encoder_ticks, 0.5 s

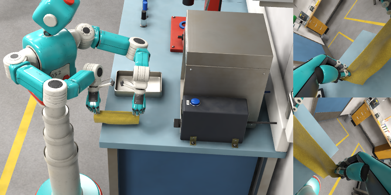R joints 96 1 -99 112 -106 105 -24, 263 43 952, -8 16 -98, 70 -69 -17, 0, tips 10 27 83, 14 34 83, 4 33 84, -8 28 81, -18 30 72. L joints 65 52 -58 102 78 -74 -1, 367 146 953, -16 9 -98, -70 70 18, 0, tips 11 -26 83, 15 -34 83, 3 -31 84, -8 -29 81, -18 -30 72. Torso joints 382. Camera 1360 -719 2215, -55 51 -67, 67 75 2
3138,2056,920,3317,846,3239,1776,0,10,27,83,14,34,83,4,33,84,-8,28,81,-18,30,72,2788,2645,1391,3205,2935,1201,2033,0,11,-26,83,15,-34,83,3,-31,84,-8,-29,81,-18,-30,72,382

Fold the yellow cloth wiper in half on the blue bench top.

3103,2171,853,3295,783,3104,1676,0,13,50,72,12,20,76,3,25,80,-8,28,81,-18,30,72,2807,2484,1330,3014,2870,1192,2007,0,12,-50,73,12,-20,76,3,-23,79,-8,-28,81,-17,-31,72,381
